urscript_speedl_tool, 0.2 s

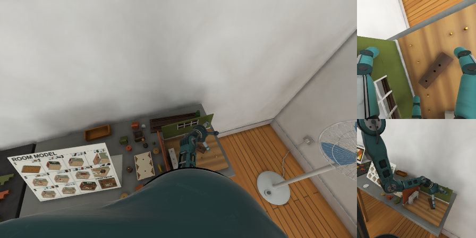R 133 825 421, 22 92 33, -50 40 -77, 148, tips 0 -93 148, 80 46 148, -80 46 148. Base. Camera 921, 0 83 55, 100 0 0

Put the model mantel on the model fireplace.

speedl(in_tool([-0.002, 0.020, 0.054, 0.00, 0.00, 0.00]), a=5)
rq_move(0)
set_thumb([0.000, 0.000, 0.000])
set_index([0.000, 0.000, 0.000])
set_middle([0.000, 0.000, 0.000])
set_base([0.000, 0.000, 0.00])
